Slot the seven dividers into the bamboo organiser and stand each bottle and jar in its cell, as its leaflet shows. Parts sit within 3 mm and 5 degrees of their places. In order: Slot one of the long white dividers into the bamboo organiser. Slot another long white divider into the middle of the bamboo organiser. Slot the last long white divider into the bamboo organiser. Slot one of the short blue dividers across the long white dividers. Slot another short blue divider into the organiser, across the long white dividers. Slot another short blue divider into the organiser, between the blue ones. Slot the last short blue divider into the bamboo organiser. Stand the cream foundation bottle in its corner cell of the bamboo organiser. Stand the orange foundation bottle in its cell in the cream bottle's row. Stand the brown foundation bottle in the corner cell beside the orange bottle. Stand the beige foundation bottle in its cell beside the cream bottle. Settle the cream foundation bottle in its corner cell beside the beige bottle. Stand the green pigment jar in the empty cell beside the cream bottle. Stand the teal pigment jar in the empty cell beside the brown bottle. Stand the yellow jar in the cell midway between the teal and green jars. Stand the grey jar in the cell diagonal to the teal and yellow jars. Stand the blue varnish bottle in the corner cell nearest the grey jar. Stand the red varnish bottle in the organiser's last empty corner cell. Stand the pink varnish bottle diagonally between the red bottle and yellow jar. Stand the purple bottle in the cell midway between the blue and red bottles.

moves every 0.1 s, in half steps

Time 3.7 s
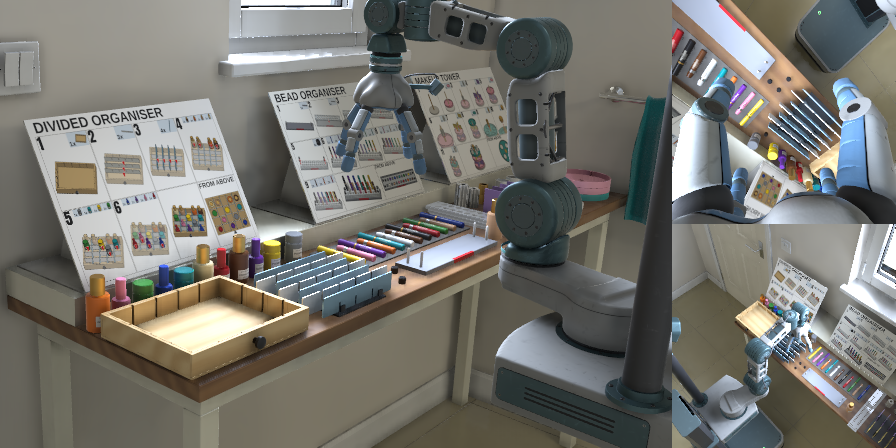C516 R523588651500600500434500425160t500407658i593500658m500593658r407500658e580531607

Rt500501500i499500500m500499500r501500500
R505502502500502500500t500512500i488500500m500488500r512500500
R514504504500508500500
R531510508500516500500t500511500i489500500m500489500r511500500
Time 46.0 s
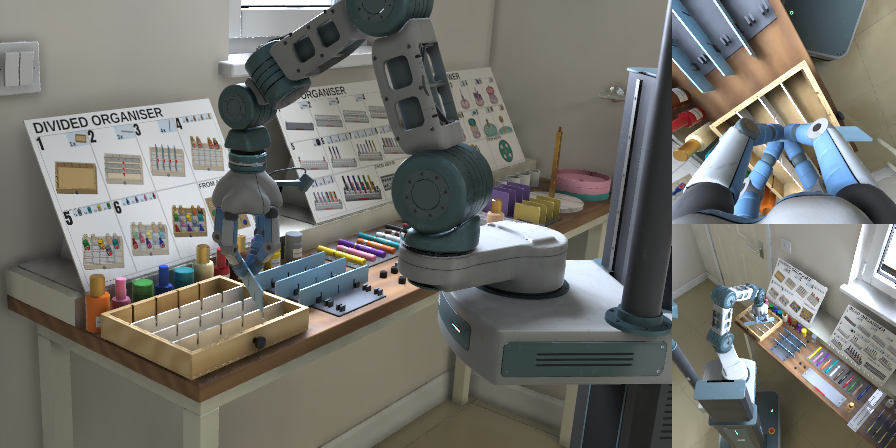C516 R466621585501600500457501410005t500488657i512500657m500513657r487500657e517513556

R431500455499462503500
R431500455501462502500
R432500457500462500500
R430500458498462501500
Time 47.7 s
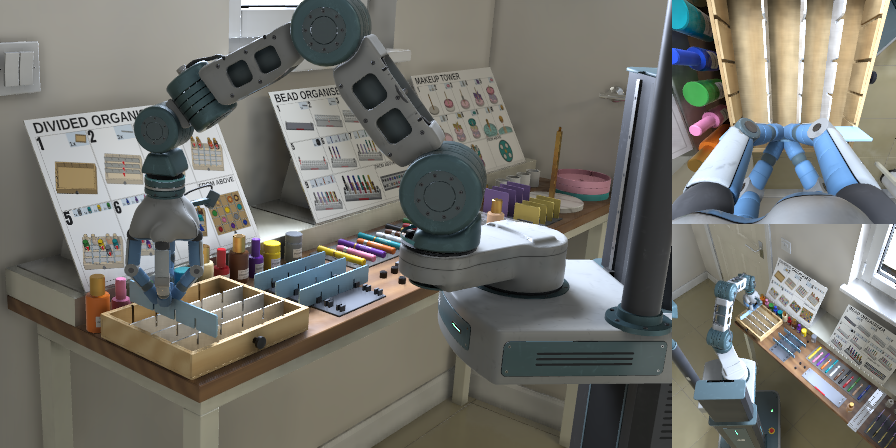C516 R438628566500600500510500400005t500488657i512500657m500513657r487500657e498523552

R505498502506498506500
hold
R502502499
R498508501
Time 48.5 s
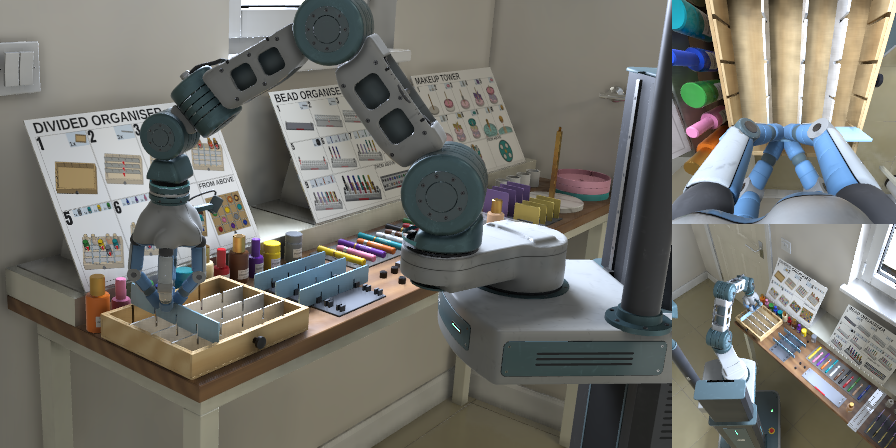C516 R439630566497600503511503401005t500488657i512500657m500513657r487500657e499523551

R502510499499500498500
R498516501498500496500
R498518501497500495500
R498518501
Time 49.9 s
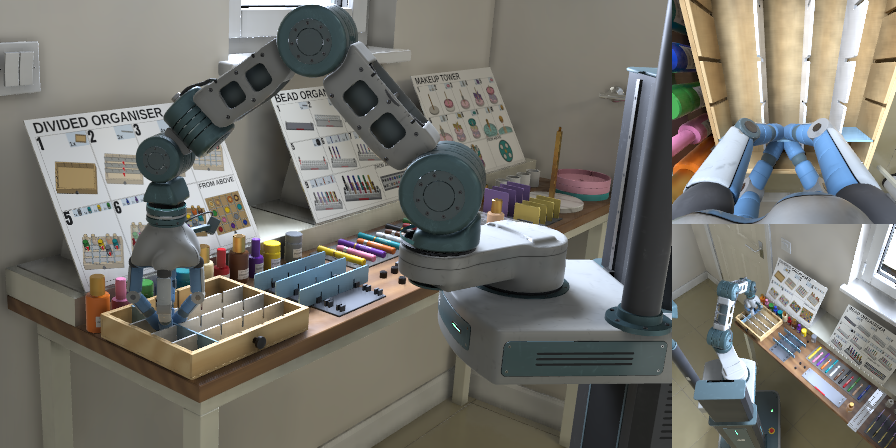C516 R439638566500600500511500401006t500488657i512500657m500513657r487500657e493527553

R500498500t500498500i502500500m500502500r498500500
R500496500t500496500i504500500m500504500r496500500
R500496500
R500496500
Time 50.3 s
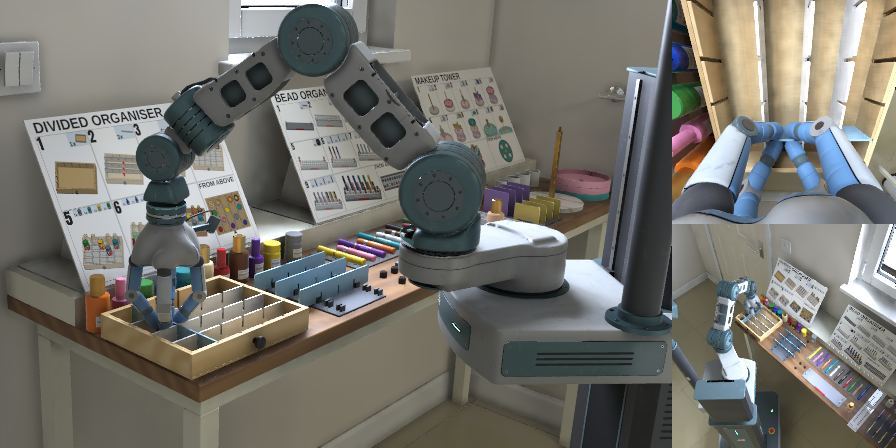C516 R439638566500600500511500401013t500485657i515500657m500516657r484500657e493527553

Rt500499500
R500498500r501500500
Rt500499500i501500500r501500500
Rr500500501
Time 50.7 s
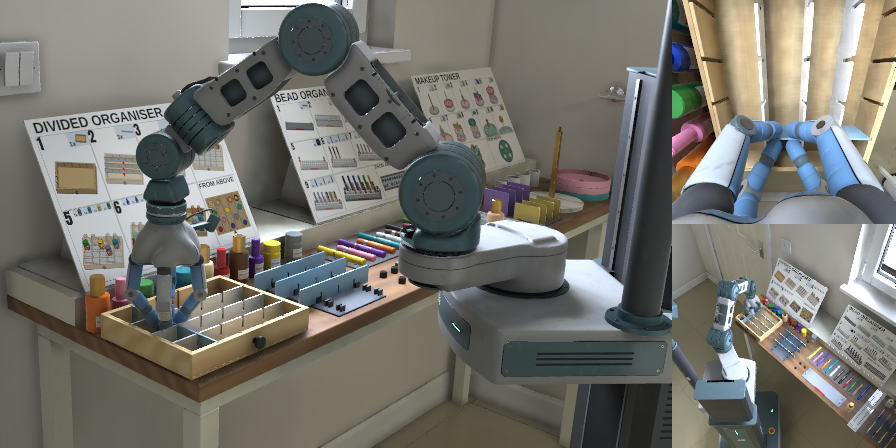C516 R439637566500600500511500401015t500484657i516500657m500517657r484500657e494527553

Rt500499500i502500500r499500500
R500492500t500499500
R500478500r499500500
R506464503499504498500m500501500
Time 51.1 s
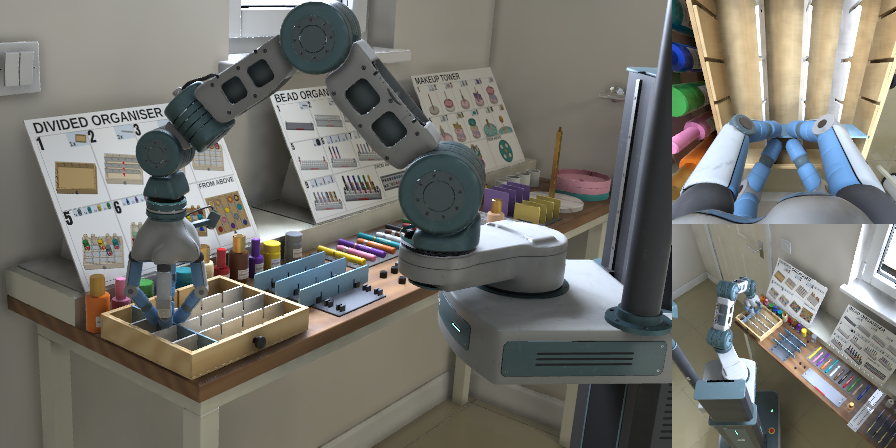C516 R439635566500600500511500401016t500482657i518500657m500517657r483500657e495526553

R515456510499510498500
R526466524500518500500m500501500
R538482534500528500500r499500500
R548494540500534500500m500500501
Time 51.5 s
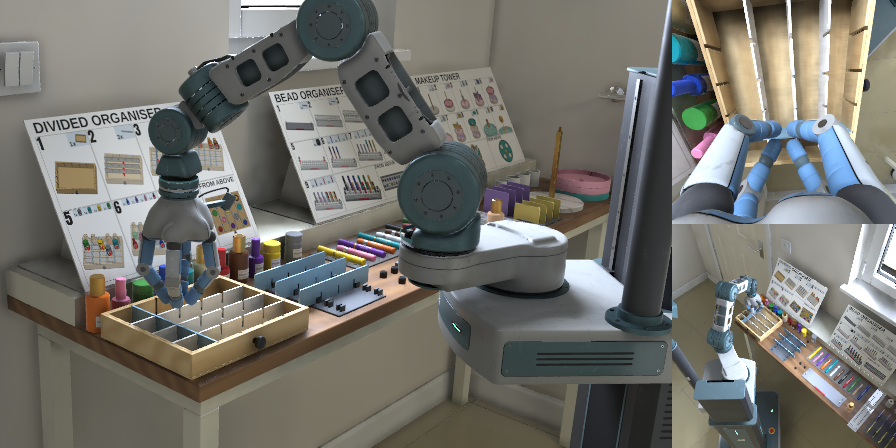C516 R444629571500600500497500400017t500482657i518500657m500518657r482500657e500521554

R550498544500538500500e530490509
R553500544502538499500
R554500542501538497500
R553500544499540498500
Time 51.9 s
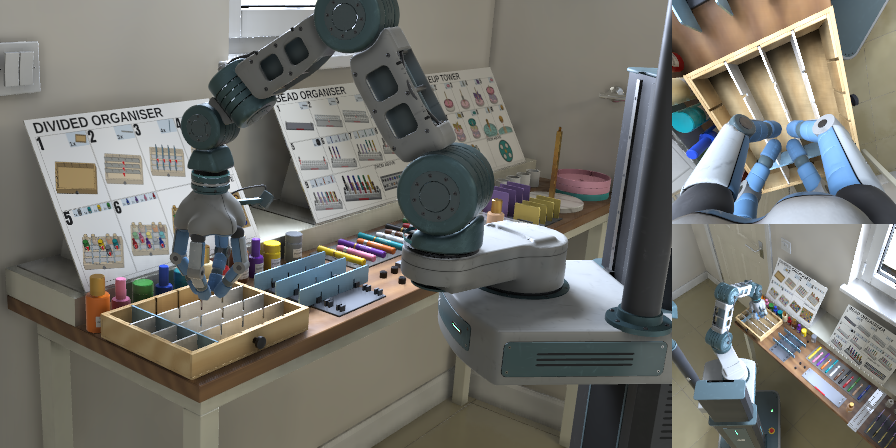C516 R455628580500600500470501405017t500482657i518500657m500518658r482500657e507519556

R554500546500540500500
R553500544500538500500
R553498544500538500500
R551500545502538499500
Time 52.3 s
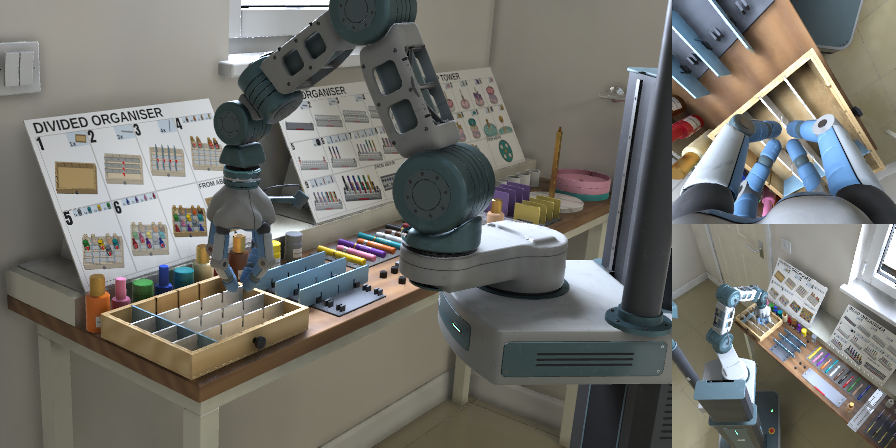C516 R466628590500600500444500417017t500482657i518500657m500518658r482500657e512516560

R551500545502538499500
R553500544499538498500
R556500545499540498500
R553500544500540500500
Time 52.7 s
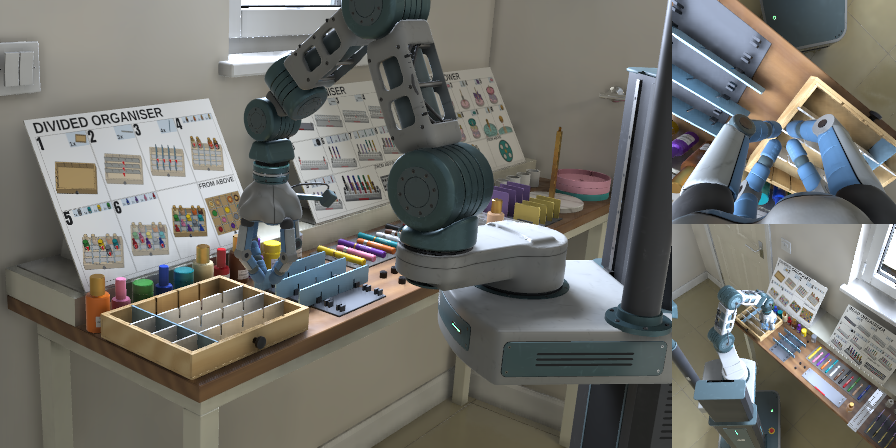C516 R477628600500600500422500437017t500482657i518500657m500518658r482500657e517514564

R552500543500538500500
R553500544500538500500
R554502546500538500500
R553504544500538500500
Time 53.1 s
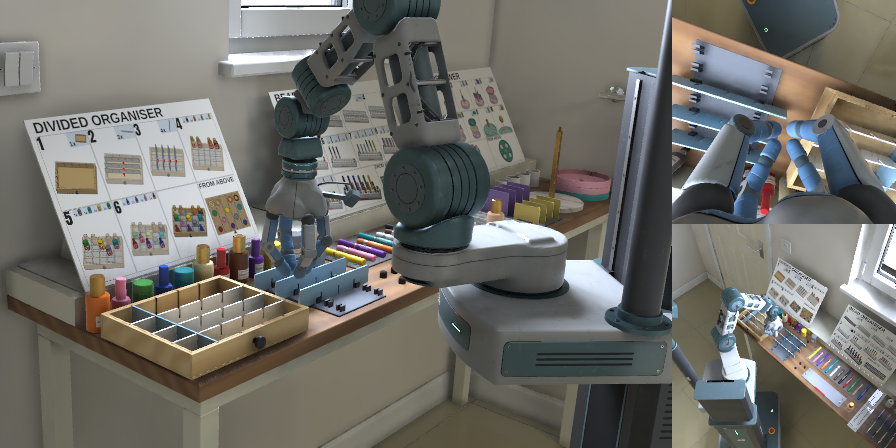C516 R488629610500600500408500462017t500482657i518500657m500518658r482500657e520513568

R551504541499536498500
R544506536501532497500
R536510530502526499500
R526514523500518500500
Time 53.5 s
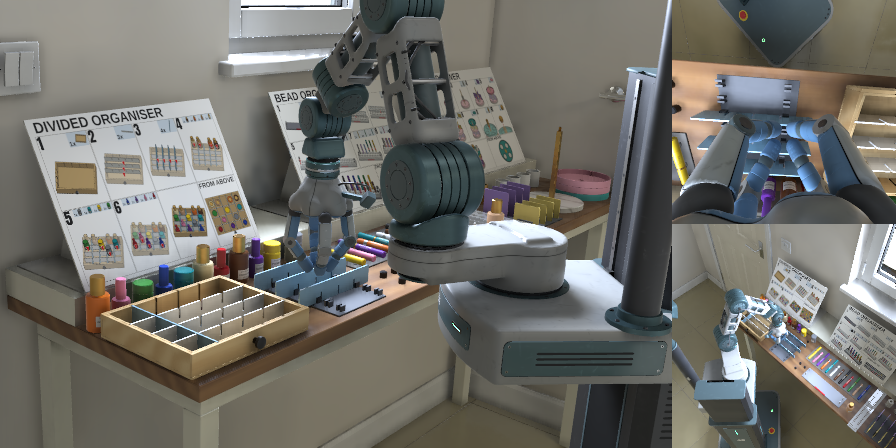C516 R498630618500600500401500484017t500482657i518500657m500518658r482500657e522514573

R516514514500512500500
R506510506
hold
R500500500
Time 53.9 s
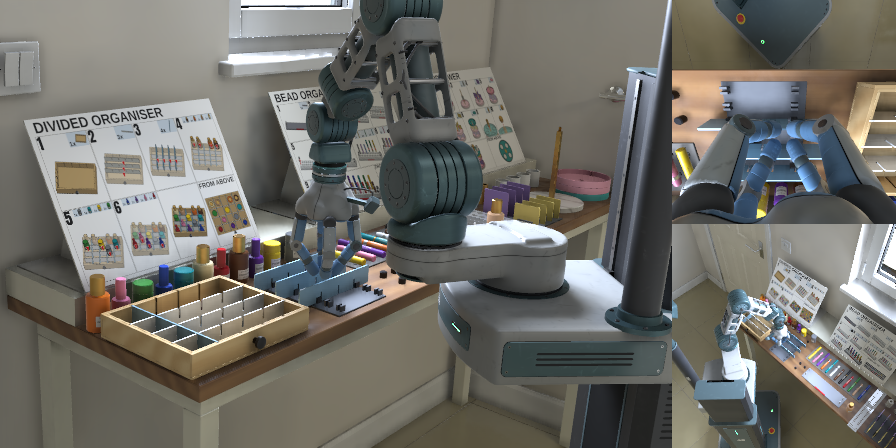C516 R500632619500600500401500490017t500482657i518500657m500518658r482500657e522514575

hold
hold
R506504506
R512510514
R513520516
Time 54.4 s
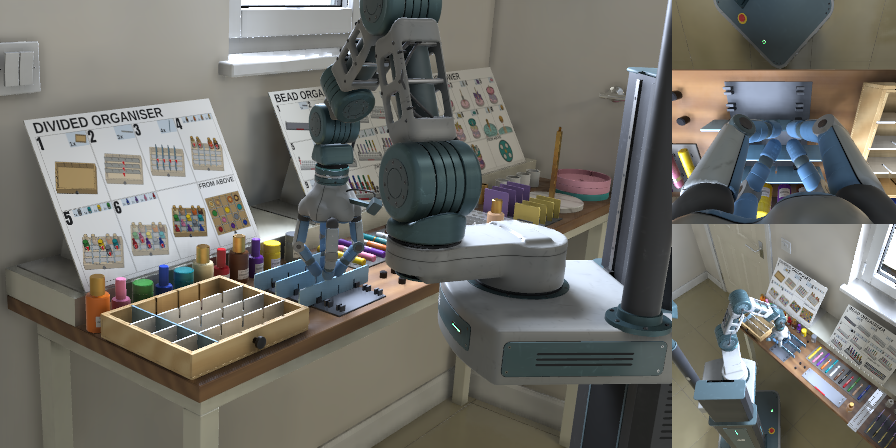C516 R501634621500600500401500490017t500482657i518500657m500518658r482500657e522515577

R511528512
R506526508
R502518504
R500510500
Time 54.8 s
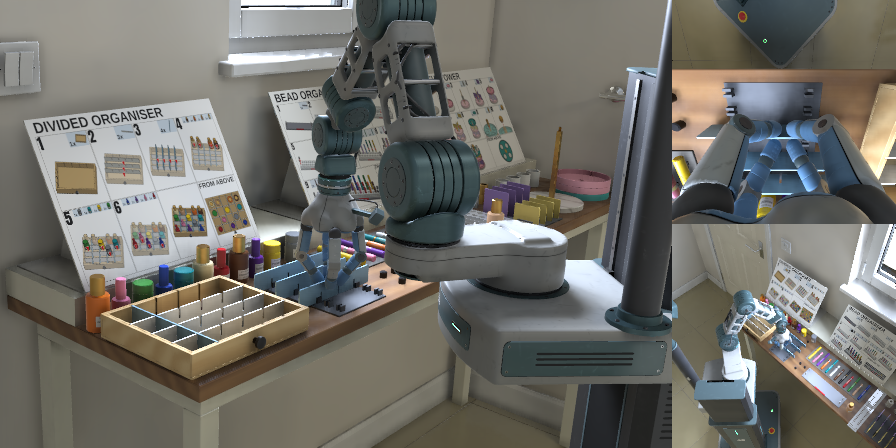C516 R502638623500600500401500490017t500482657i518500657m500518658r482500657e521517582

hold
hold
hold
Rt500504500i495500500m500494500r504500500
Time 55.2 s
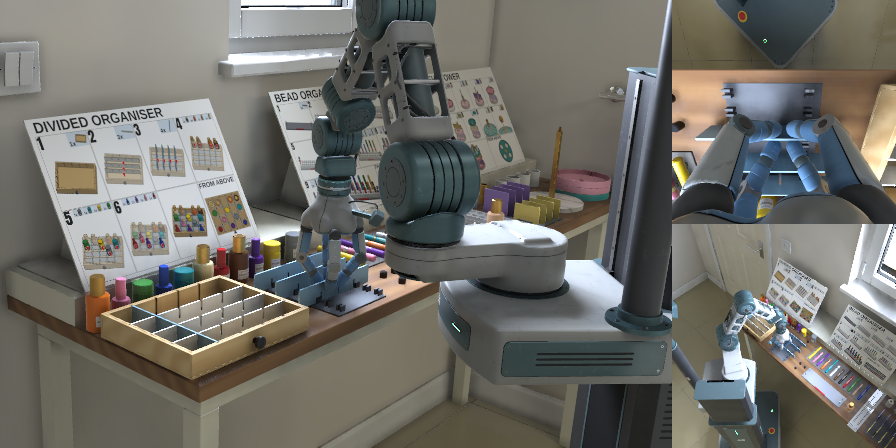C516 R502639623500600500401500490017t500482657i518500657m500518658r482500657e521517582

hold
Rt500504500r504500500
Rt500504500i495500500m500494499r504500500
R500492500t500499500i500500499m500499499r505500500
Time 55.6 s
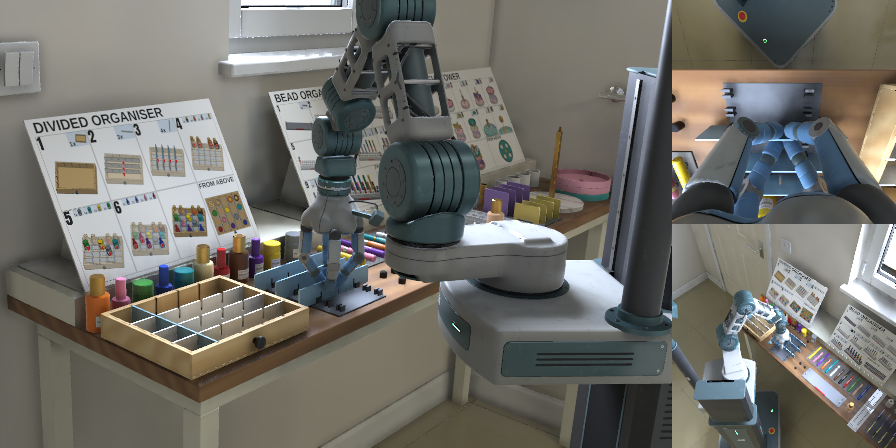C516 R502638623500600500401500490008t500486658i514500658m500513658r486500658e521517582

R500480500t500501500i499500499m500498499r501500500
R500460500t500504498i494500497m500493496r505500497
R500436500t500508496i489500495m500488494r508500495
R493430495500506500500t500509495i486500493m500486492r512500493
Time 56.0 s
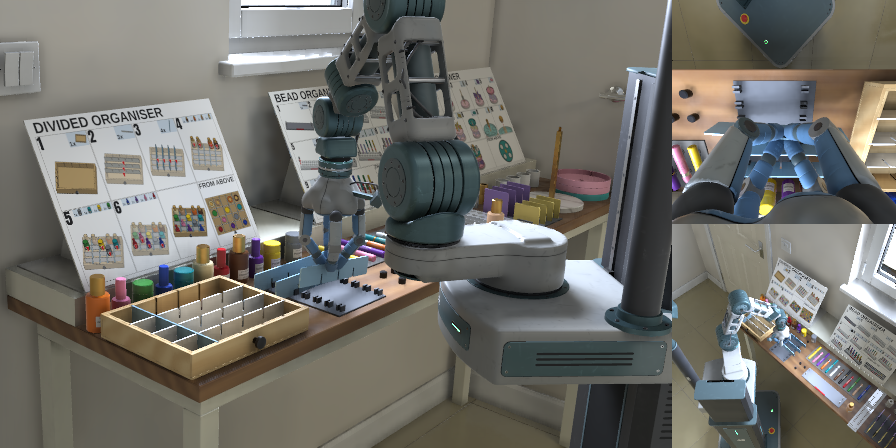C516 R502628623500600501400500490005t500488657i513500657m500512657r488500657e523514576

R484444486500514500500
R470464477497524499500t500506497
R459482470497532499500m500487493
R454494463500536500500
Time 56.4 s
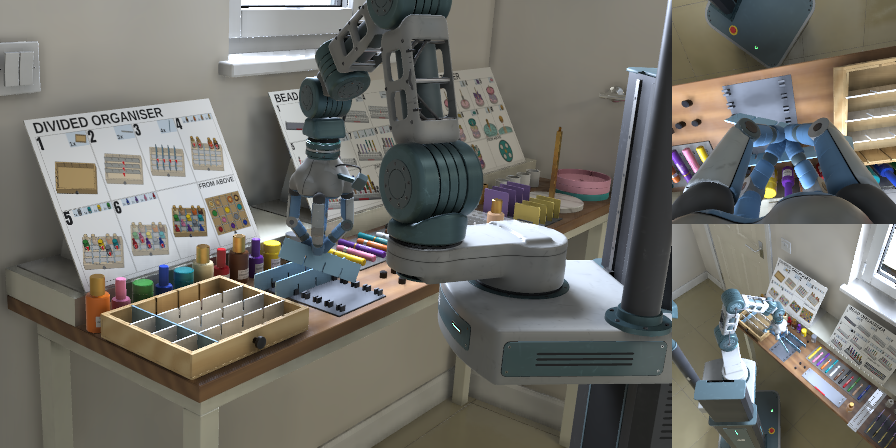C516 R495622617500600500400500510002t500491655i512500657m500512657r492500655e524512569

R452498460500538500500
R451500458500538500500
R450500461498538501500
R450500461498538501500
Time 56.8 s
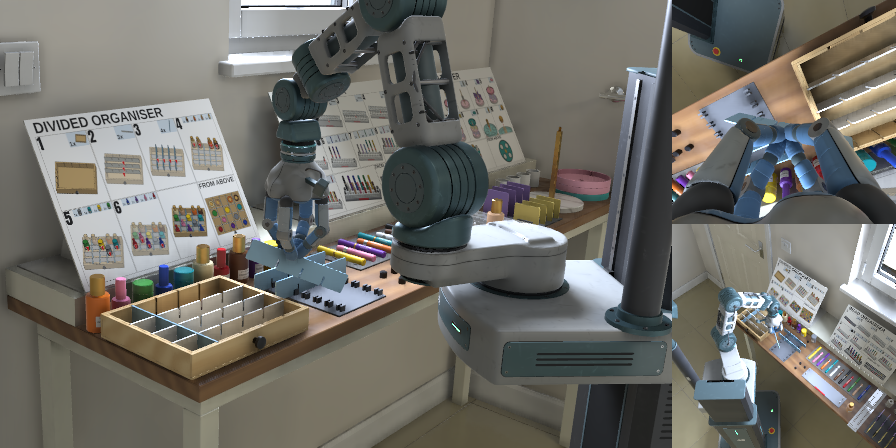C516 R485621608500600500407501537002t500491655i512500657m500512657r492500655e522512565

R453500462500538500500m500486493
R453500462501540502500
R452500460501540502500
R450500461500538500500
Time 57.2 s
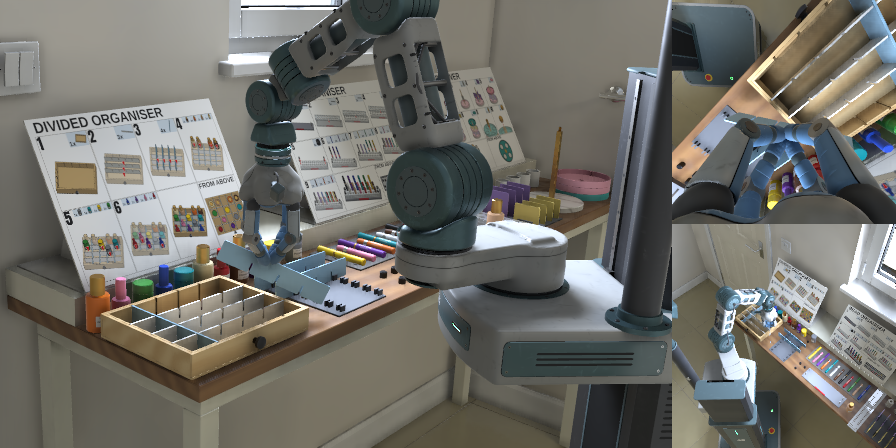C516 R475621600500600500422500562002t500491655i512500657m500512658r492500654e519513562

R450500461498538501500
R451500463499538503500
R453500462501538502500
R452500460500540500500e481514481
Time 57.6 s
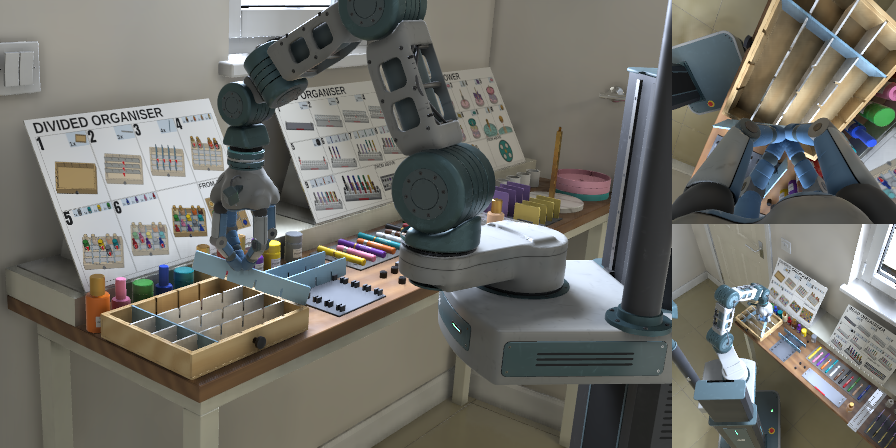C516 R465621591500600500442500582002t500491655i511500656m500511657r492500655e515515559

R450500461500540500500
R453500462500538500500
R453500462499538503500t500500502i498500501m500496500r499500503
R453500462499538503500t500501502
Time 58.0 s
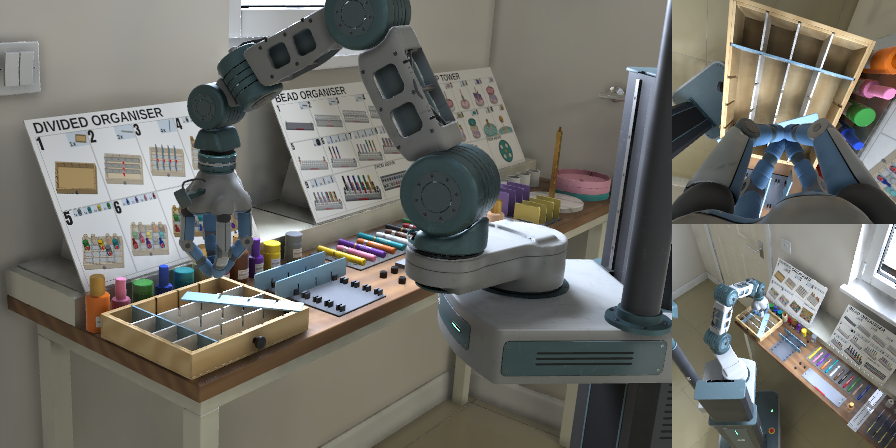C516 R455622582500600500468500595004t500489657i512500657m500512658r489500657e510518556

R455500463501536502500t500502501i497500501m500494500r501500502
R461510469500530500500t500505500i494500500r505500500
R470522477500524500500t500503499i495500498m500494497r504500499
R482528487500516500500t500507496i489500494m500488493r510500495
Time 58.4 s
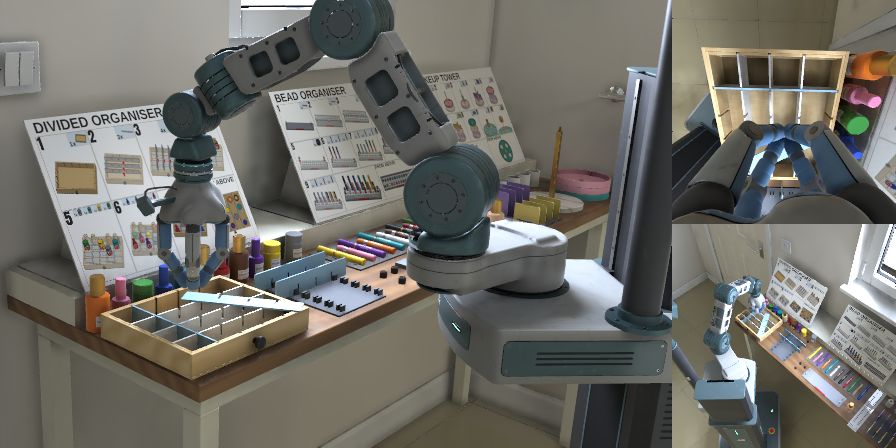C516 R447625576501600500489500599003t500489659i512500659m500511660r489500659e504521554

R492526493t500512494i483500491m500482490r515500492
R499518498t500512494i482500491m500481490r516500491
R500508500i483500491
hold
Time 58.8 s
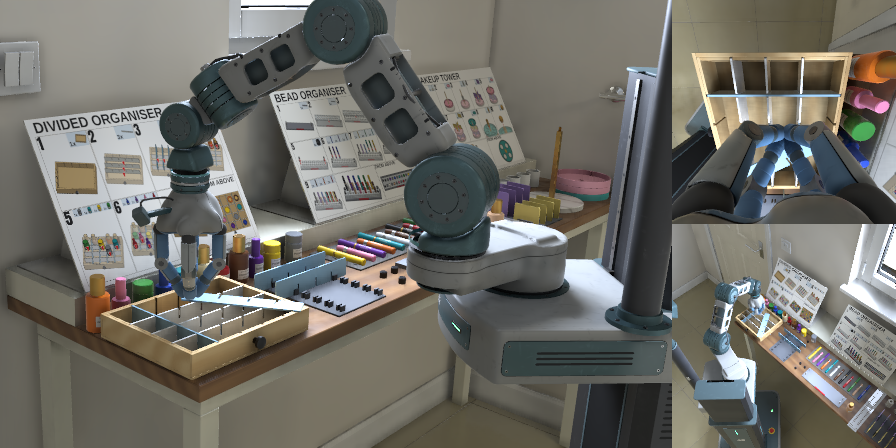C516 R447628576501600500490500599001t500490658i510500659m500510659r490500658e502523554

hold
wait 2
R505500504500496500500t500507495i488500492m500486491r512500493
R506500508500492500500t500492499i505500497m500504497r495500498
R510502511500488500500t500475501i517500498m500522499r480500500
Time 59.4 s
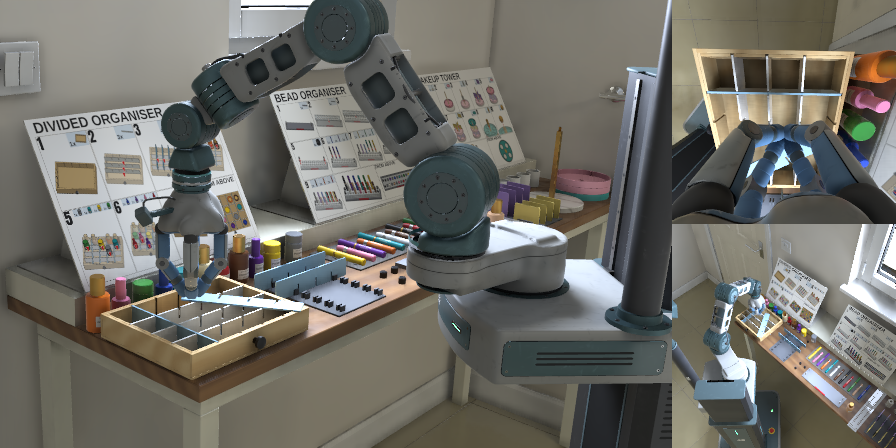C516 R447628576500600500487500599003t500489657i511500658m500511659r490500658e503522554

R511502512500486500500t500475501i524500500m500528500r475500500
R513502511500484500500t500481500i526500501m500526500r474500501
R514502513500484500500t500489498
R514502513500484500500t500494499
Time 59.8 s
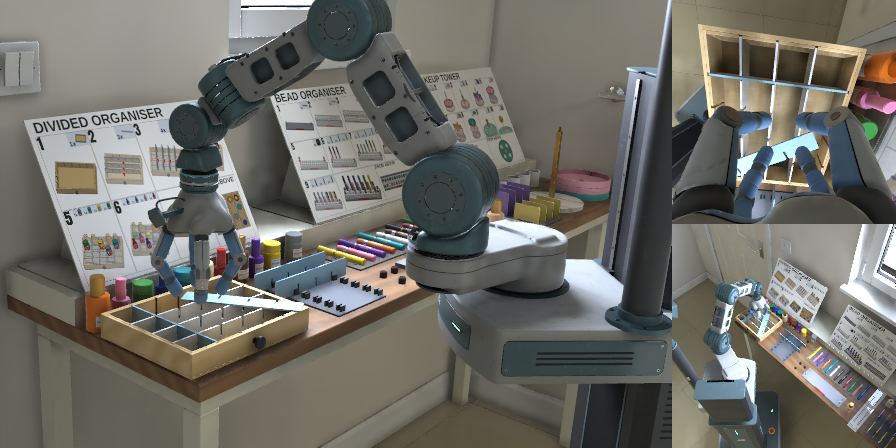C516 R450628579500600500476500597056t500463658i537500658m500538658r463500658e504522556

R514500513500484500500
R514502513500484500500r499500499
R512502514500484500500
R512502514500484500500
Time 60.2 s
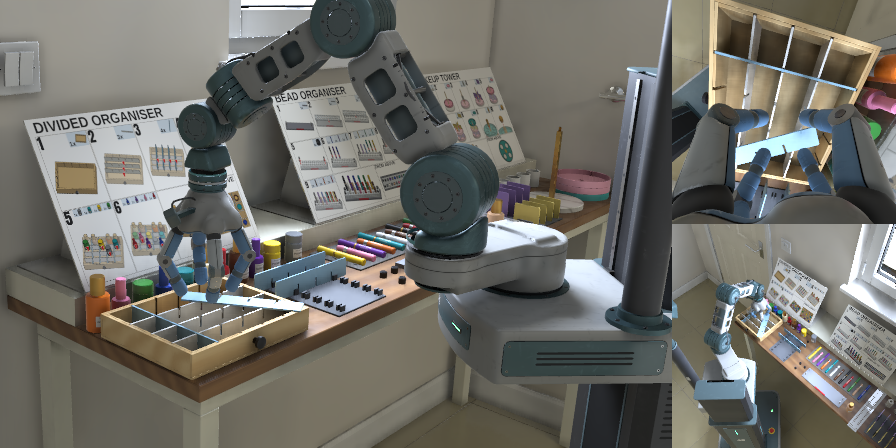C516 R453629582500600500464500593062t500460657i540500658m500540658r460500658e505521557

R514502513500484500500
R514502513500484500500
R514500513500484500500
R513502511500484500500
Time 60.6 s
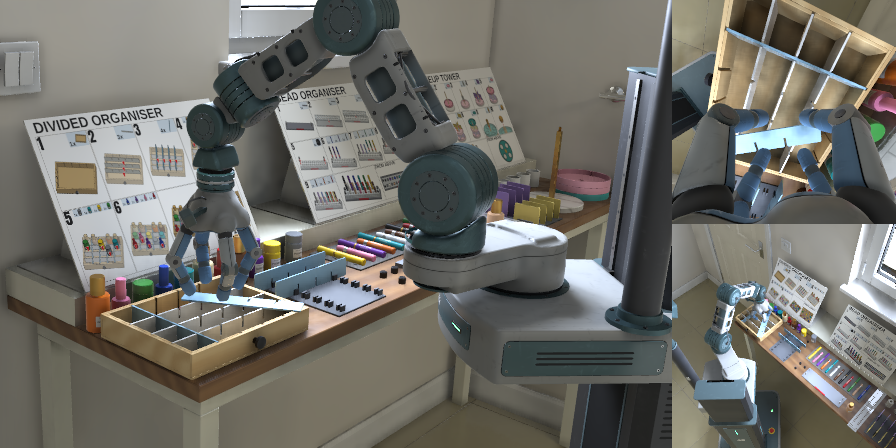C516 R455629585500600500453500588062t500460657i540500658m500540658r460500657e506520558

R513502511500484500500
R512502514500484500500
R512502514500484500500
R510500511500488500500
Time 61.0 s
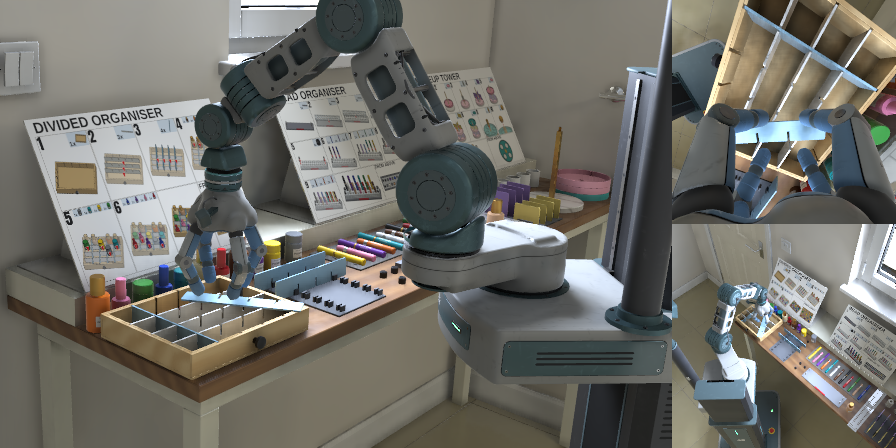C516 R458630588500600500443500582062t500460657i540500658m500540658r460500657e507519560

R507500505500492500500
hold
hold
hold
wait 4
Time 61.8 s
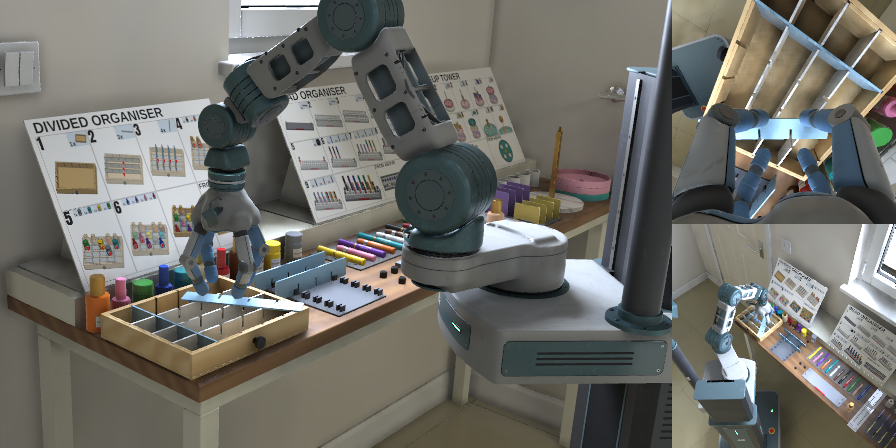C516 R459630588500600500440500580062t500460657i540500658m500540658r460500657e508519560

R497510499512500498500
R496520497522500495500
R497524495527498495500
R498522496525500496500
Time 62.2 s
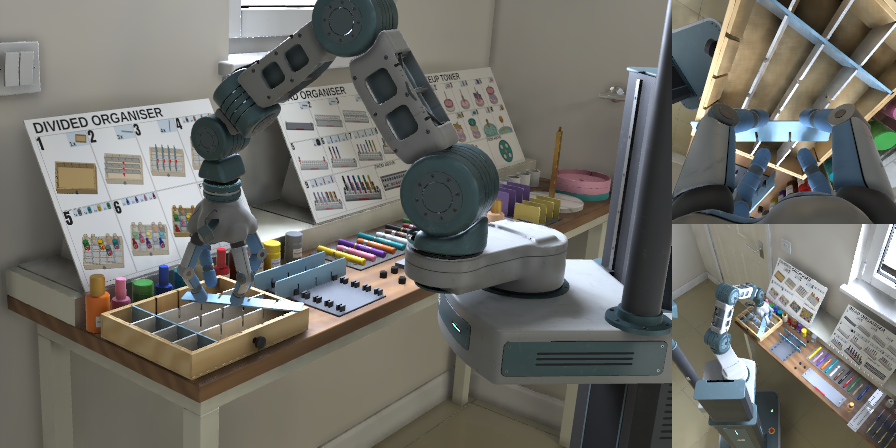C516 R458633588502599512440491579062t500460657i540500658m500541658r460500657e505521556

R498518496523500497500
R496516497523500497500
R495512496525500496500
R496508497525500496500
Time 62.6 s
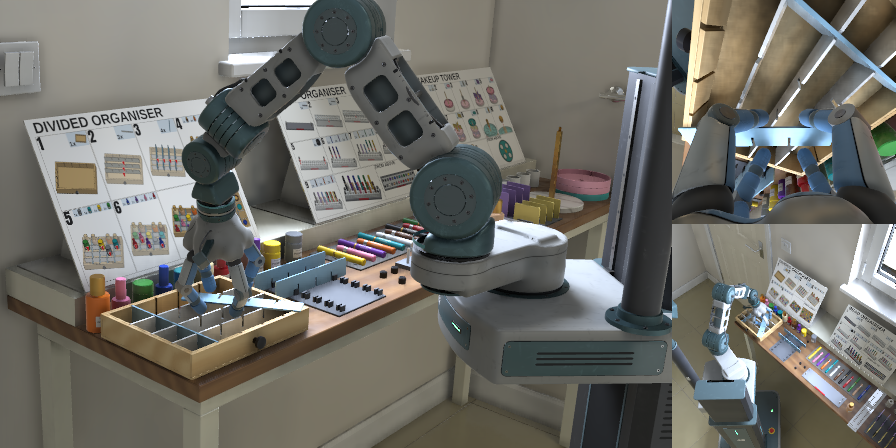C516 R458636588504596529440480577062t500460657i540500658m500541658r460500657e501524549

R498504496
R500502500506500499500
hold
hold
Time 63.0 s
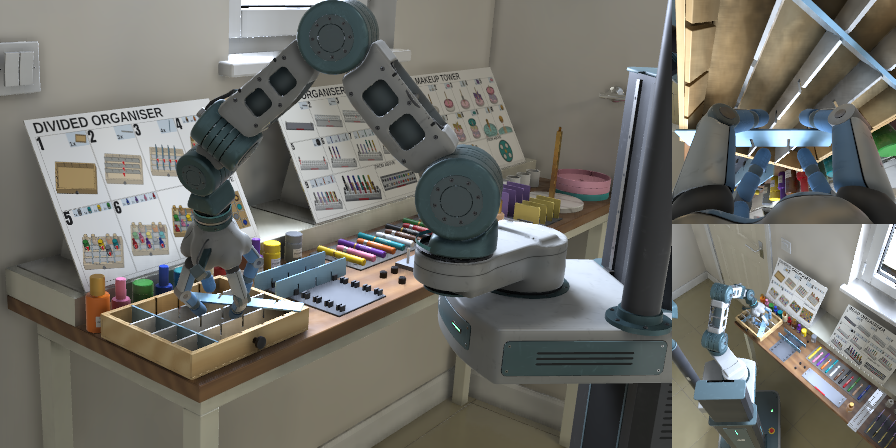C516 R458637588505593535439475575062t500460657i540500658m500541658r460500657e500525547

R502500499503500501500t500505500i494500500m500494500r504500500
R507500501506500499500
R510500502508500498500t500505500i494500500r504500500
R508500503508500498500t500501500i498500499m500499499r501500500
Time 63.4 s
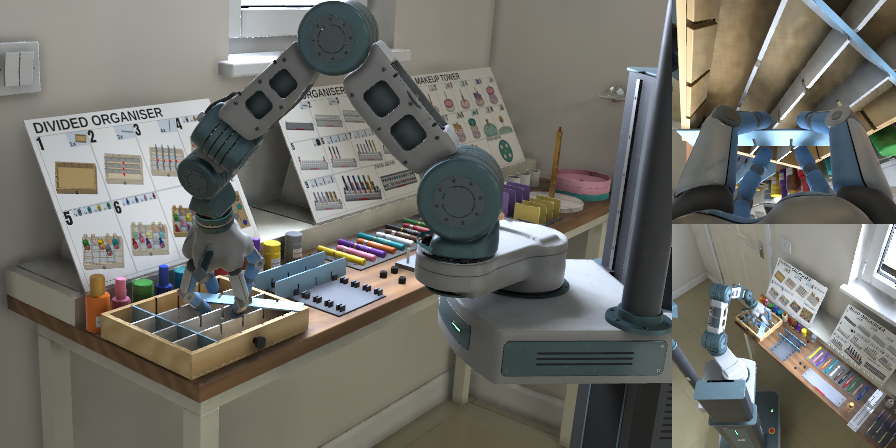C516 R459637588506592539439472574052t500465657i535500658m500535658r463500657e500525545

R506500503506500499500t500503499i494500498m500494498r505500499
R504500500504500500500t500501500i499500500m500499500r502500500
Rt500503499i495500499m500495499r504500499
Rt500505499i492500498m500492498r507500498
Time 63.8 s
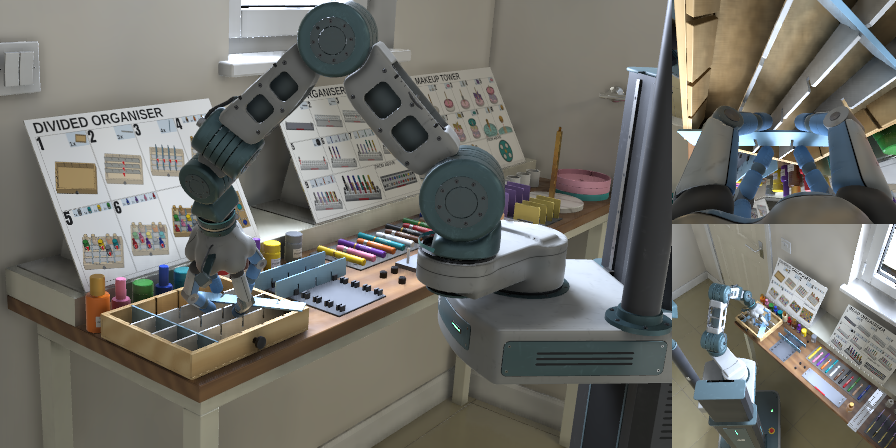C516 R460637589506591542439470573047t500466657i532500657m500533657r466500657e500526544

Rt500507498i489500496m500489496r510500497
Rt500498501i504500501m500503501r498500501
Rm500507502r495500502
Rt500495502m500510504
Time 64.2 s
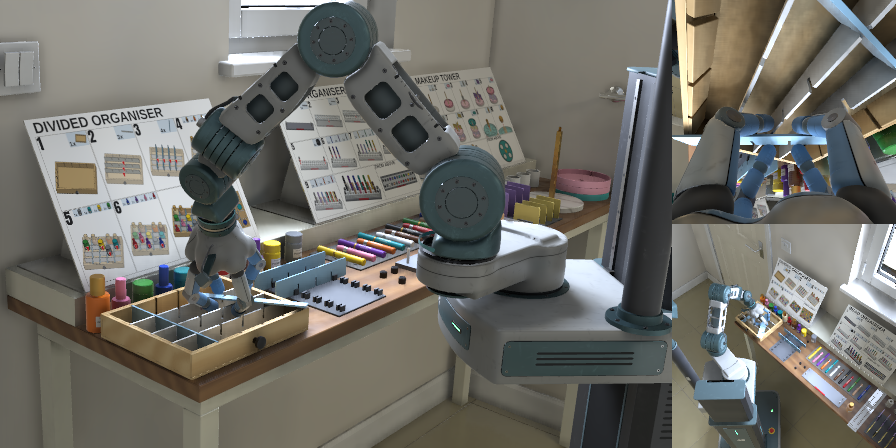C516 R460637589506591542439470573043t500468657i530500656m500530656r469500656e500526544

Ri504500501m500506502
Rt500499500m500501500
Rt500500499
R501500502t500506499i495500500m500494499r504500500
R506500503502500499500t500505500m500495500
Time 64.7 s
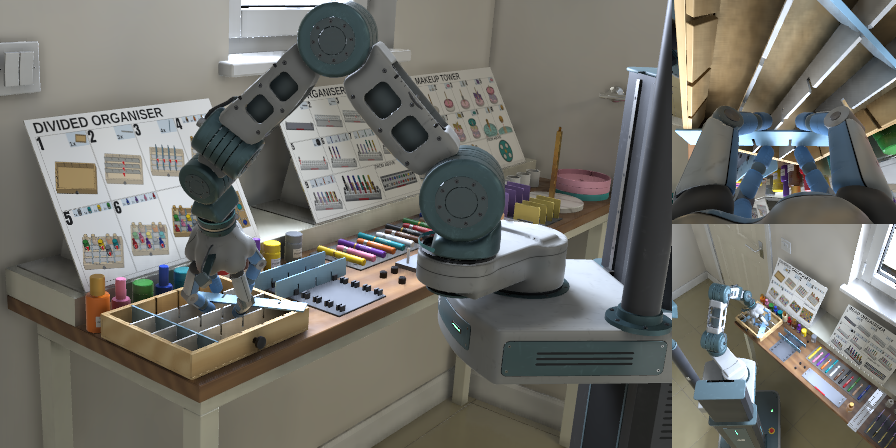C516 R460637589506591542439470573048t500467657i533500657m500534657r467500657e500526544

R510498506500500500500m500495500r505500500
R512496505489500501500t500504500i496500500m500495500r505500500
R510494506479500502500t500502499i497500499m500496499r503500499
R506492506469500505500t500506498i491500497m500491497r508500497
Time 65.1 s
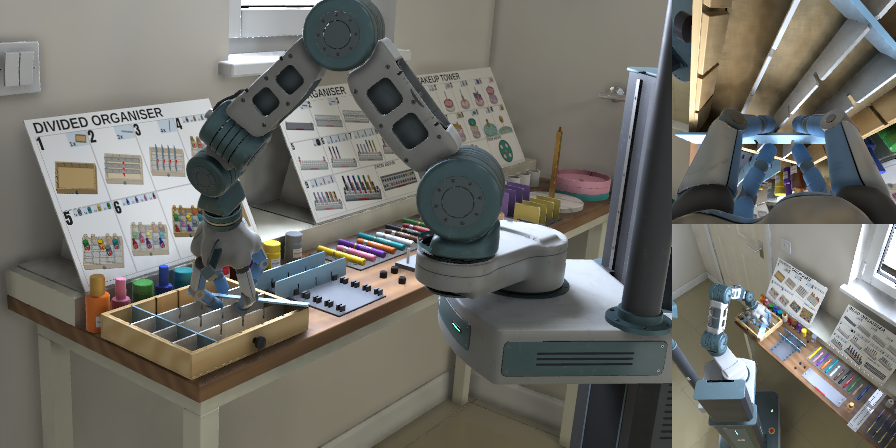C516 R462636590505593536439475575037t500472657i528500657m500528657r472500657e503523547

R504492507464500505500t500506497i490500496m500490496r509500496
R503492505463500506500t500506498i490500496m500491496r509500497
R501494506463500506500t500504498i492500497m500493497r507500497e517496550
R500494504469500505500t500503499
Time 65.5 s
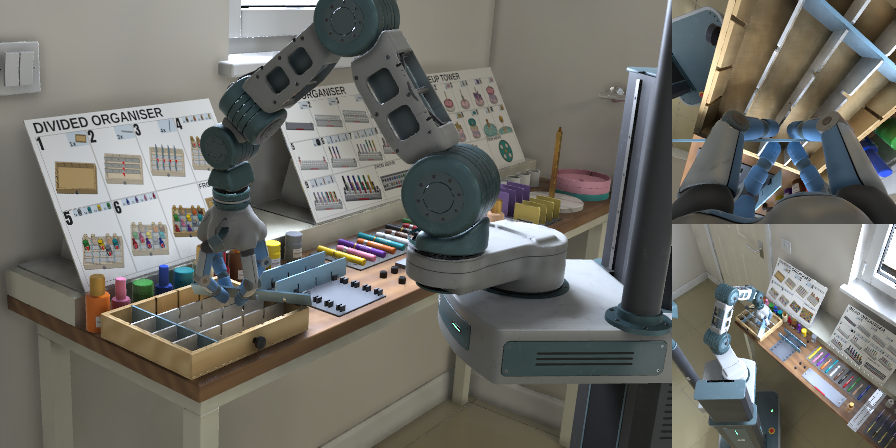C516 R462635590502599511440492580021t500479654i518500653m500519653r481500654e507520557

R500494504477500503500t500495503i509500504m500508504r492500504
R499498503488500502500
hold
R500500500498500501500
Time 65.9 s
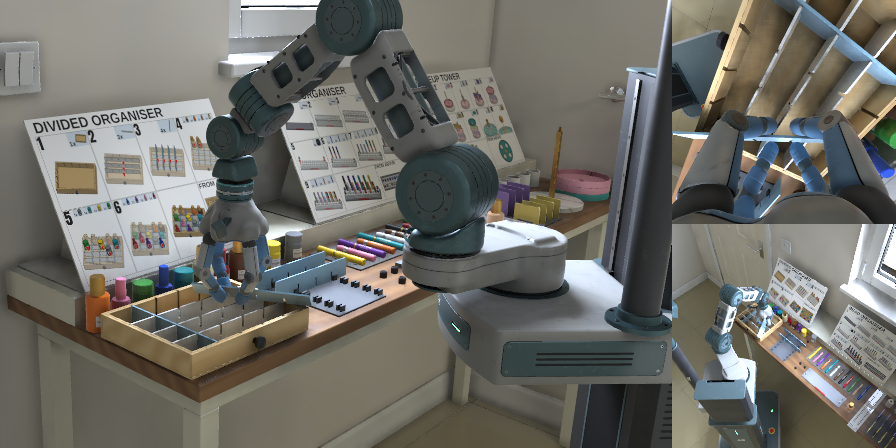C516 R462634590500600500440500580032t500474657i525500657m500525657r475500657e507520562

hold
hold
hold
Rt500503500i497500500m500497500r504500500
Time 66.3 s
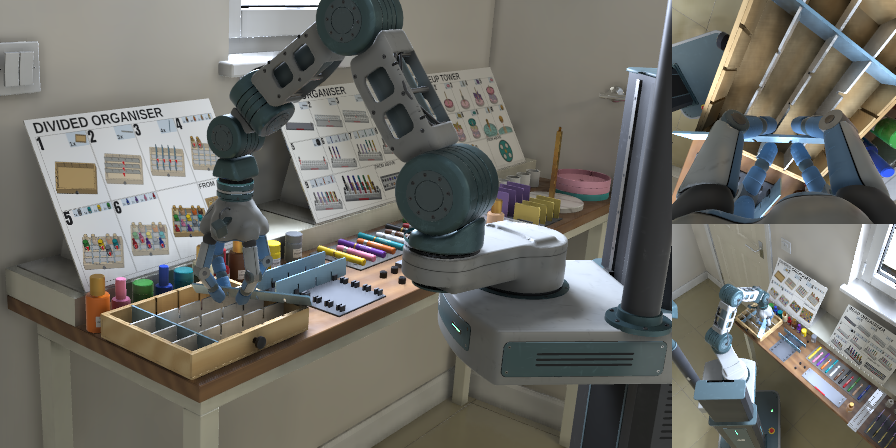C516 R462634590500600500440500580034t500474657i526500657m500526657r474500657e507520562

Rt500505500i496500500m500495500r505500500
Ri496500500r505500500
Rt500505500i496500500m500495500r505500500
Rt500505500i495500500m500495500r505500500
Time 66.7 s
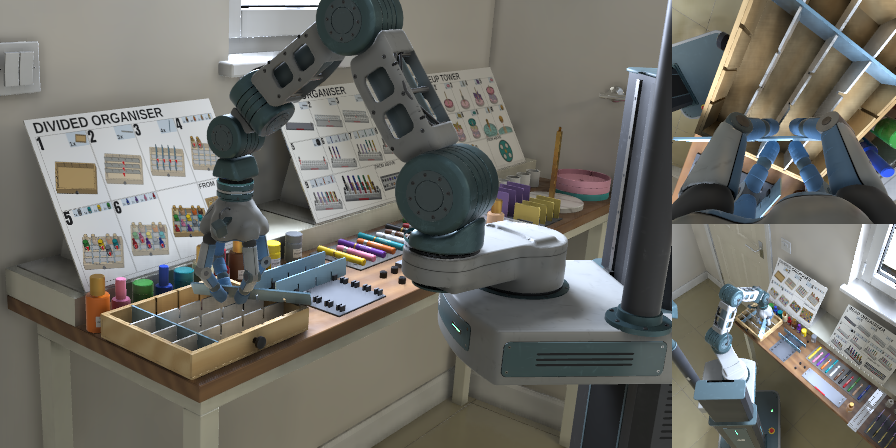C516 R462634590500600500440500580024t500479657i522500657m500522657r478500658e507520562

R501500502t500505500m500495500r505500500
Rt500505500i495500500m500495500r505500500
R501500502t500505500i495500500m500495500r501500500
Rt500505500i495500500m500495500r499500500
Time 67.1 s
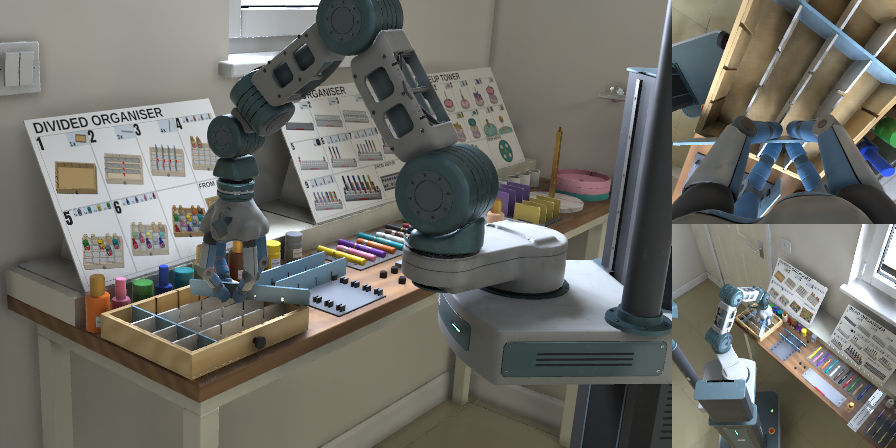C516 R462634591500600500440500580012t500485658i517500657m500516657r483500658e507520562

R501500502t500505500i495500500m500495500
Rt500506500i495500500m500497500
R499500503t500502500i499500500m500499500r501500500
Rt500503497i495500497m500494496r506500497
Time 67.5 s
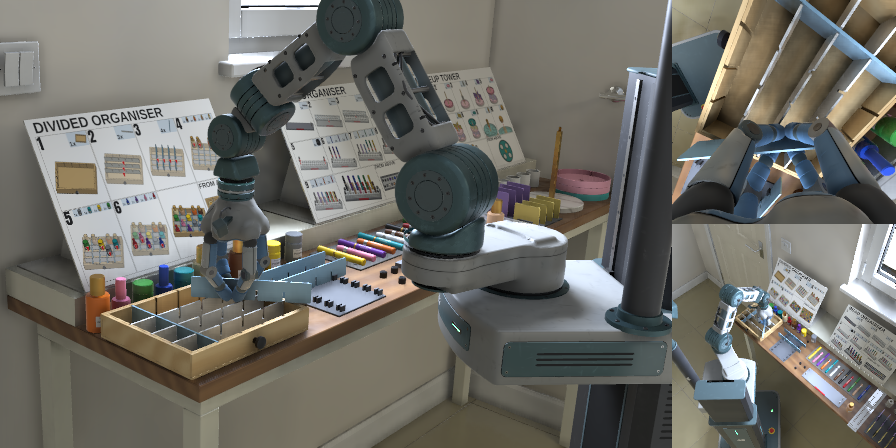C516 R462634591500600500440500580006t500489658i514500658m500514658r481500658e507520562

Rt500505496i491500494m500489494r511500495
Rt500507495i488500493m500486492r513500494
R501500502m500488493r510500495
Rm500488494r508500496
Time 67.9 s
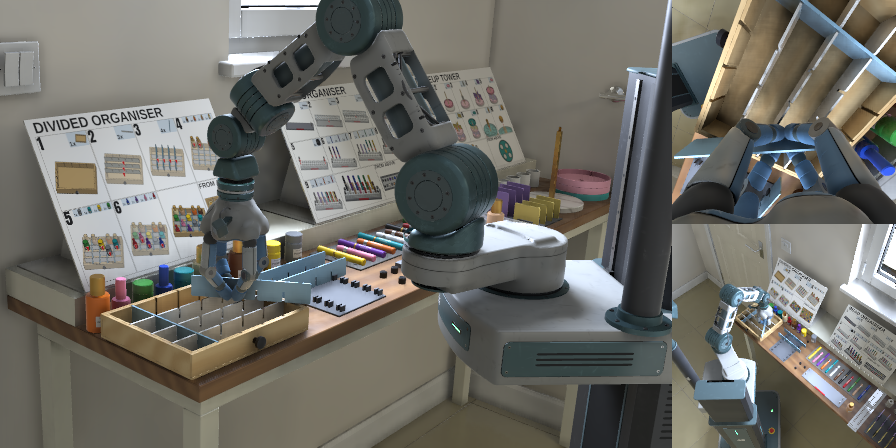C516 R462634591500600500440500580004t500489657i512500657m500512657r486500656e507521562

hold
hold
Rt500504498i493500497m500493497r505500498
Rt500501500i499500500m500499500r501500500
Rt500498500i502500500m500502500r498500500
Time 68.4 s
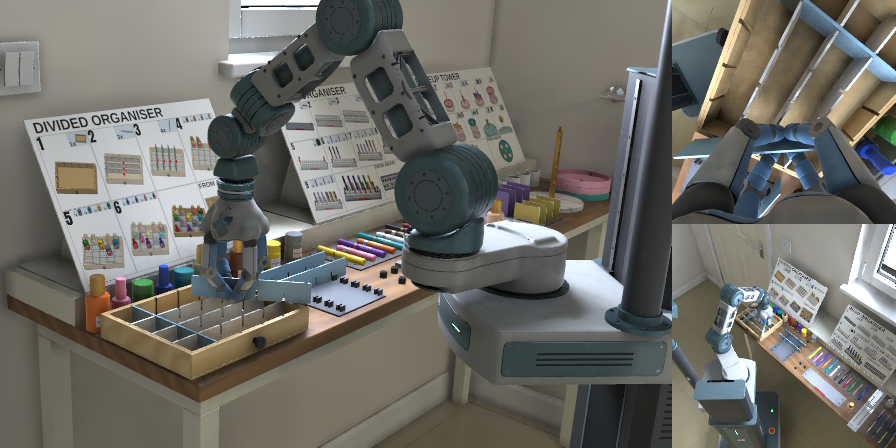C516 R462634591500600500440500580005t500489657i513500657m500513657r485500657e507521562

Rt500496500i504500500m500504500r496500500
Rm500503499
hold
Rt500498500m500502500r499500500
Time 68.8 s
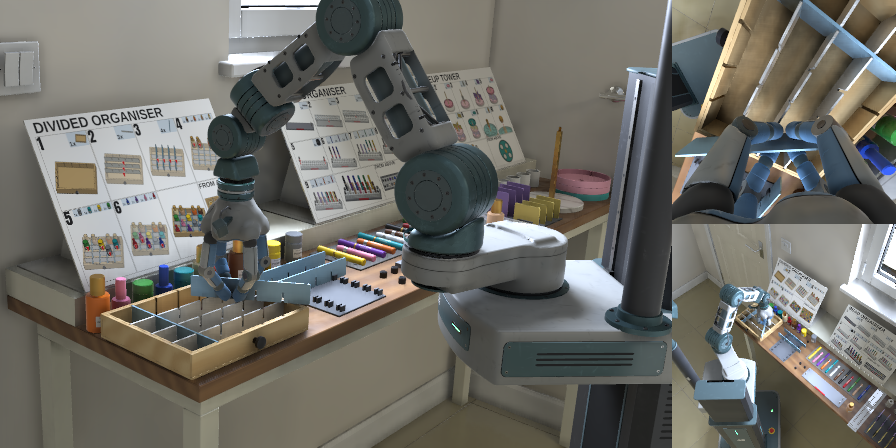C516 R462634591500600500440500580012t500485657i516500657m500516657r482500657e507520562

Rt500497500i501500500r501500500
R500498500500498500500
R499498503500494500500i501500500m500501500
R500496504500492500500r500500501
